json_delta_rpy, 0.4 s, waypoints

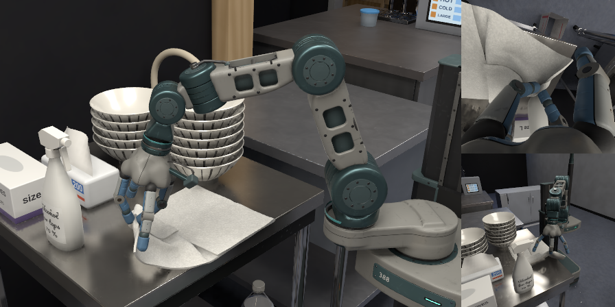R 509 -418 948, 22 -18 -96, 83 -48 28, 0, tips 0 -8 158, 97 0 156, 0 11 159, -97 0 156. Camera 1116 430 1583, -65 -62 -43, -69 72 1

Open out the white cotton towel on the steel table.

{"arm": {"position": {"x": 53.0, "y": 0.3, "z": -68.0}, "rotation": {"roll": 0.9, "pitch": -2.6, "yaw": -7.8}, "thumb": {"thumb_x": 0.0, "thumb_y": 30.2, "thumb_z": -21.7}, "index": {"index_x": -0.1, "index_y": 0.0, "index_z": 0.1}, "middle": {"middle_x": 0.0, "middle_y": -43.6, "middle_z": -35.5}, "ring": {"ring_x": 0.2, "ring_y": 0.0, "ring_z": 0.1}}}
